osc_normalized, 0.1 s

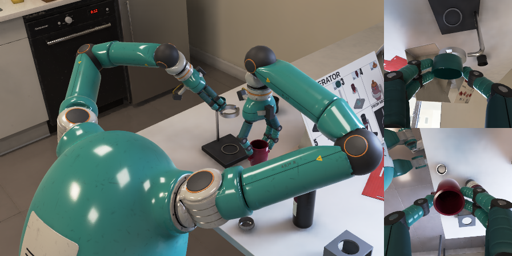R 330 -195 272, 0 0 -100, 96 -26 0, 38, tips 0 -28 145, 12 27 147, -12 28 146. L 509 87 227, 54 -32 -78, 51 86 0, 43, tips 0 30 145, 12 -31 147, -12 -30 147. Base. Camera -505 -761 979, 61 58 -54, 66 -75 -6

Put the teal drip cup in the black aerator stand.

[0.000, 0.000, 0.000, 0.000, 0.000, 0.000, 0.62, 0.000, 0.000, 0.000, 0.000, 0.000, 0.000, 0.000, 0.000, 0.000, -0.059, 0.011, -0.038, -0.002, 0.002, 0.044, 0.55, 0.000, 0.000, 0.000, 0.000, 0.000, 0.000, 0.000, 0.000, 0.000, 0.000, 0.000, 0.000]
